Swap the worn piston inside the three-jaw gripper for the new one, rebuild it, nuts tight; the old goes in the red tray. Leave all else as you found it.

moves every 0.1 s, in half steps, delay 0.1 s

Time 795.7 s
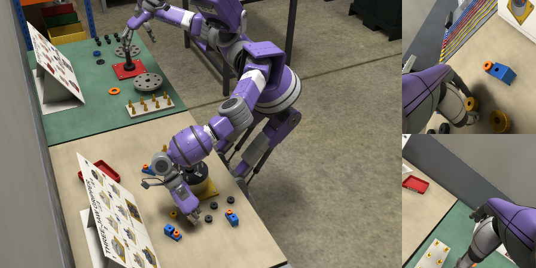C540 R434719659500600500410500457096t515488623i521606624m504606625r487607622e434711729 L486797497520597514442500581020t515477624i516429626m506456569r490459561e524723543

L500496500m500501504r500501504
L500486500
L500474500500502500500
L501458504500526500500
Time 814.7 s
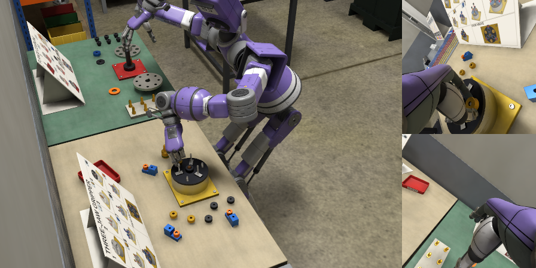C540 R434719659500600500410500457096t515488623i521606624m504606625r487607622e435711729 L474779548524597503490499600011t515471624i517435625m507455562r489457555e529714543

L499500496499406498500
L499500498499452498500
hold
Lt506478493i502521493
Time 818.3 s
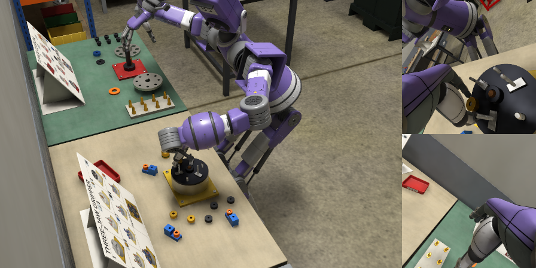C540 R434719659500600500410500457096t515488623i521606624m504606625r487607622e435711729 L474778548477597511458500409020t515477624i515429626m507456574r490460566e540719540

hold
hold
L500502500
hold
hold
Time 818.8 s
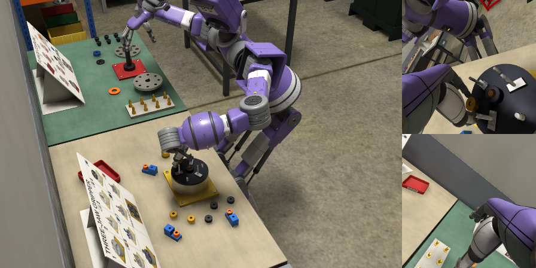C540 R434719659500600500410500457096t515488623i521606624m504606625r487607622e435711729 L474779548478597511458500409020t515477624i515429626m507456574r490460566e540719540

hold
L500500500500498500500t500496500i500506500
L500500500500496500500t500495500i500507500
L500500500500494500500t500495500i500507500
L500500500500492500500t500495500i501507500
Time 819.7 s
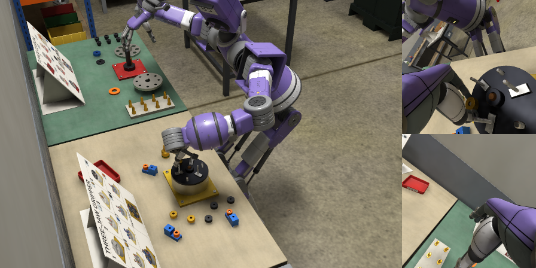C540 R434719659500600500410500457096t515488623i521606624m504606625r487607622e435711729 L474779548477597507473500404012t514472624i516435626m507456573r490460565e543720540

L502498503498388501500i503522492m500500497r500500497
L501498504500386500500i504523492m500500497r500500497
L500500503501390502500i504523492m500500497
L500500503501400502500t504480494m500500497r500499497
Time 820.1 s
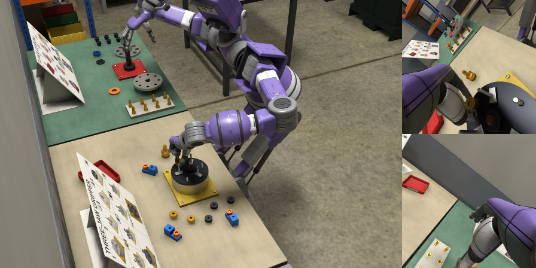C540 R434719659500600500410500457096t515488623i521606624m504606625r487607622e435711729 L474779548479597488547499412011t514471624i517436626m507456569r490460561e562722540

L498500504498406501500
L498500504500410500500m500500497r500499497
L497500502501414502500
L497500502500414503500t505479493m500500497r500499498
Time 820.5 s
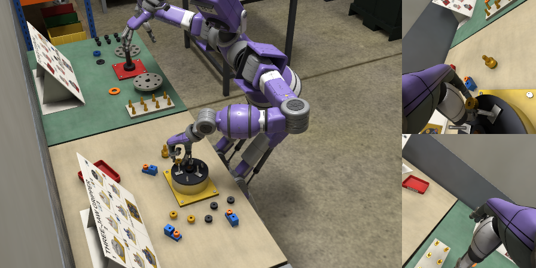C540 R434719659500600500410500457096t515488623i521606624m504606625r487607622e435711729 L474779549491597478591499458011t514472624i515436626m507456566r490459558e573726543

L497500502498412501500
L497500502498406501500
L496500501500396500500m500499499r500499499e422476485
L494500499500386500500
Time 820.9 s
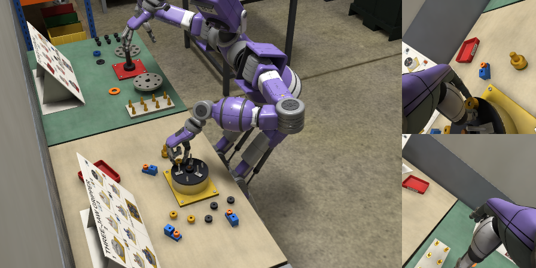C540 R434719659500600500410500457096t515488623i521606624m504606625r487607622e435711729 L474779549505597476598500520011t514472624i515436626m507456564r490458556e568725542

L494500499498382501500e371464492
L494500499497384500500e370460500
L495500497499384498500
L496500495499382498500e382482519
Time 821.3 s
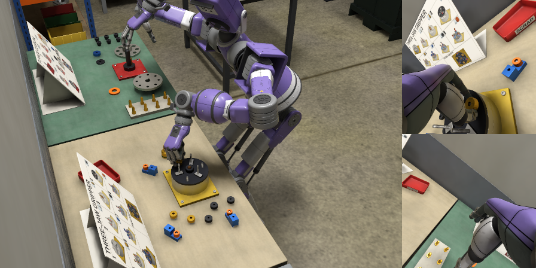C540 R434719659500600500410500457096t515488623i521606624m504606625r487607622e434711729 L474779548520597488553500585011t514472624i515436626m507455563r490457555e546718540

L498500497499384498500e396474526
L498500497499384498500e408462532
L499500496499384498500e427470530
L499498498499400498500e449484522
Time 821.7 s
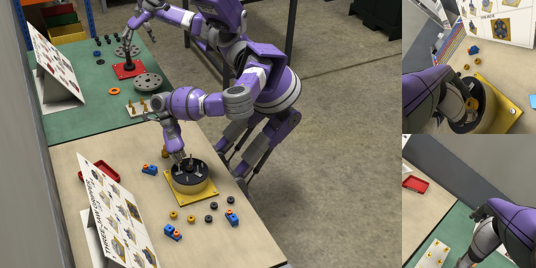C540 R434719659500600500410500457096t515488623i521606624m504606625r487607622e434711729 L474779548523597507474500596011t514472624i515436626m507455563r490457555e526712544

L499500498499442498500t506478493i503521492
L497500500
hold
hold
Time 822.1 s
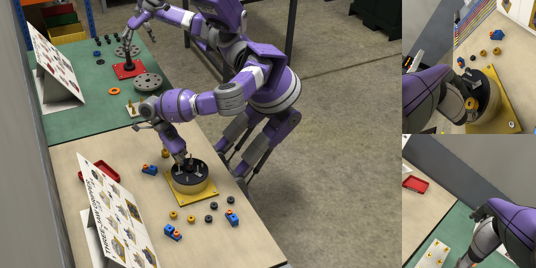C540 R434719659500600500410500457096t515488623i521606624m504606625r487607622e434711729 L474779548520597514442500581011t515472624i515436626m507455563r490457555e519711547

L496498501500504500500t503487497i502513496
L496496501500508500500t500498500i500502500
L497494502500518500500t500501500i500499500
L497492502500532500500t500502500i500499500e512486499
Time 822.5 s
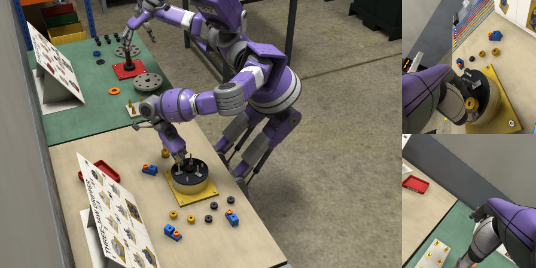C540 R434719659500600500410500457096t515488623i521606624m504606625r487607622e434711729 L474779548521597513445500583013t514472624i515434626m507455563r490457555e519711547

L498492504500566500500t500502499i500499499e528482493
L498494504500596500500t500503500i500499500e546486487
L501498504500610500500t500504500i500495499m500501503r500501503
L502500506500610500500m500501506r500501505
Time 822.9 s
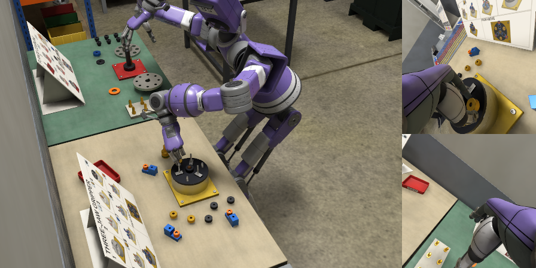C540 R434719659500600500410500457096t515488623i521606624m504606625r487607622e434711729 L473777548525597501493500600017t515475624i515432626m507455563r490457555e524708545

L502502506503614500500i500497499r500501506e601534474
L504502505503614500500i501500500m499500506r500501505
L506500501501612502500i500501500m499500506r500501505
L504500502500614503500r500501504
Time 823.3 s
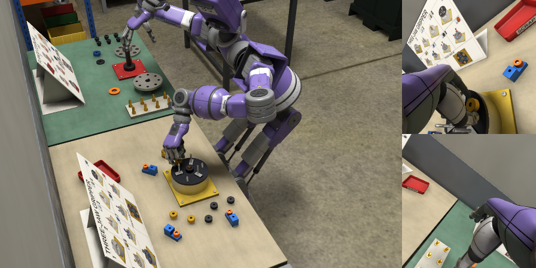C540 R434719659500600500410500457096t515488623i521606624m504606625r487607622e434711729 L474777549519597484568499574020t514477624i515428625m506456570r490459562e544713541

L506500501500606503500r500501503
L507500499500600500500
L506500498502594499500
L503502498503592500500
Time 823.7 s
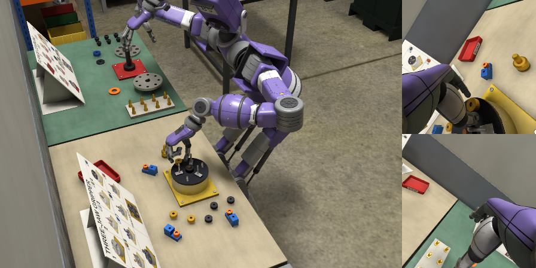C540 R434719659500600500410500457096t515488623i521606624m504606625r487607622e434711729 L474777549503597474600499508020t514477624i515429625m506457574r490460566e567723541

L505502496503588500500
L503502495503586500500
L503500495503584500500
L502500496503588500500
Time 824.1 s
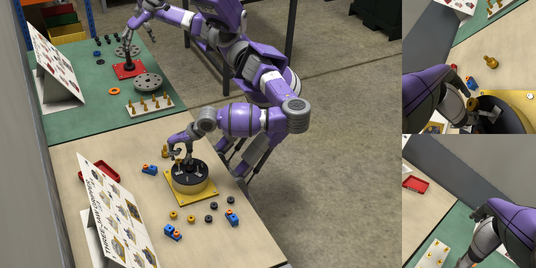C540 R434719659500600500410500457096t515488623i521606624m504606625r487607622e434711729 L474778549488597478585499448020t515477624i515429625m506456574r490460566e573726543

L502500496503596500500
L501498494503602500500
L501500494500608500500
L499502496500612500500e391476491
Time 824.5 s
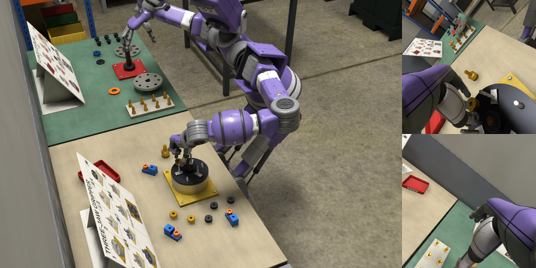C540 R434719659500600500410500457096t515488623i521606624m504606625r487607622e434711729 L475777548476597492534500406020t515477624i515429625m506456574r490460566e564723541

L498506497499616498500
L498508497499600498500
L499508498500560497500
hold
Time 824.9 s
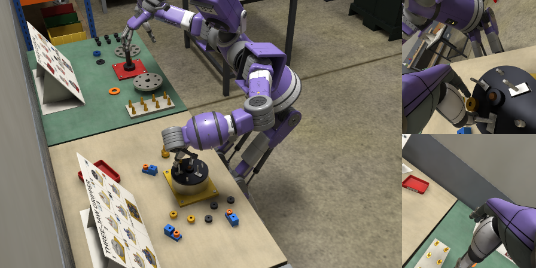C540 R434719659500600500410500457096t515488623i521606624m504606625r487607622e434711729 L474779548476597510461500408020t515477624i515429625m506456574r490460566e543720540

hold
hold
hold
L500500500500498500500i500500501
L502500499500496500500t500496500i500504500
